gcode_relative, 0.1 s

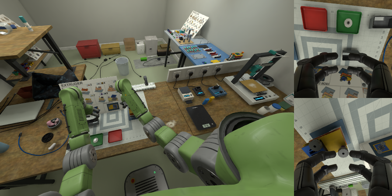R 601 -30 109, 15 -6 -99, 42 91 0, 28, tips 19 -22 130, 18 22 131, -18 22 131, -18 -22 130. L 538 250 137, 0 0 -100, 2 100 0, 22, tips 18 19 131, 18 -19 130, -18 -19 130, -18 18 130. Base. Camera 108 -21 776, 60 -19 -78, -29 -96 0

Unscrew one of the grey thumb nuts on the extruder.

T1 G91 G1 X-2.7 Y-2.7 Z-0.5 A0.0 B0.0 C-13.0 S28.3
T2 G91 G1 X0.0 Y0.0 Z0.0 A0.0 B0.0 C0.0 S22.4
